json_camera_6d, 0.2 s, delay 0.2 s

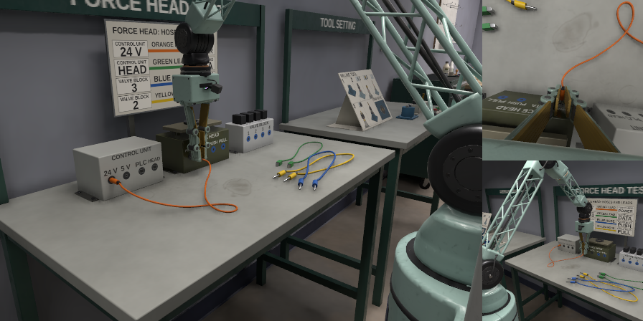R -131 -22 1147, 1 96 28, -62 23 -75, 11. Camera 1234, 0 -96 -29
{"arm": {"position": [-0.131, -0.022, 1.147], "rotation": [0.781, 0.172, -0.600, -0.624, 0.226, -0.748], "gripper": 0.011}}

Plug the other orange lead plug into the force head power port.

{"arm": {"position": [-0.137, -0.024, 1.151], "rotation": [0.781, 0.183, -0.596, -0.624, 0.228, -0.748], "gripper": 0.000}}
